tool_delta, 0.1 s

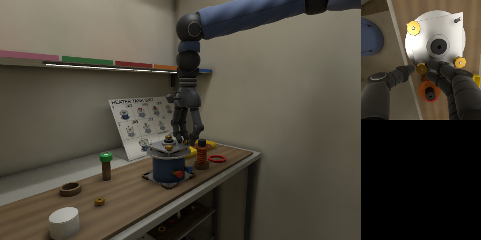R 26 189 721, 0 100 1, -57 0 82, 27, tips 0 -26 176, 15 24 178, -15 24 178. Base. Camera 344, 0 17 99, 100 -1 0

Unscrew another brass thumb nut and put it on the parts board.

R501500500500500500495t500505500i500495500m500495500 B500500500
